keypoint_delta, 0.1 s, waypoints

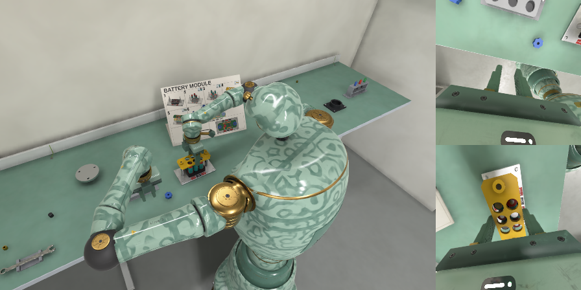R -91 873 785, 0 100 0, 50 0 -87, 58. L -243 818 546, 0 100 0, 87 0 50, 28. Base. Camera 966, 1 71 71, 100 -2 0

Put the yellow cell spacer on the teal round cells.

R500502499506501492496501509 L501500500498500500498500500 B500500500
